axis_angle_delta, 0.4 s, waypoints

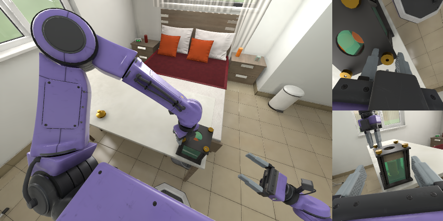R 356 -228 189, 28 96 4, 96 -28 0, 94. L 367 47 187, -1 -2 -100, -78 63 -1, 38. Base. Camera 120 30 692, 58 25 -77, 40 -92 0

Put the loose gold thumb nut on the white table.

left position: 0.0 0.0 0.0; rotation: 0.00 -0.03 -1.00 53.0
base: 0.0 0.0 0.0
